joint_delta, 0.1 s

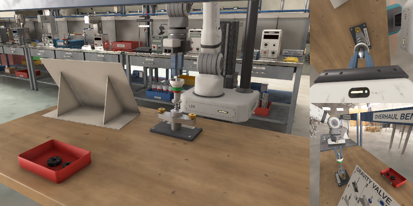R joints -2 3 117 0 60 103, 457 15 240, 0 0 -100, -98 19 0, 20. Torso joints 505. Base. Camera 1275 421 420, -81 -50 -31, -52 85 -1

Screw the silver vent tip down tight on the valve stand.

R500501501501499754480 B500500500
